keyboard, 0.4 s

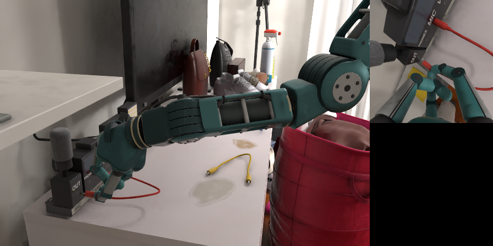R -167 346 582, -48 86 15, 83 50 -26, 13, tips 0 28 103, 7 4 149, -7 4 150. Base. Camera 405, 0 33 94, 100 0 0

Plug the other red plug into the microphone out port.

> a7 f1 w3 k1 l1 x13
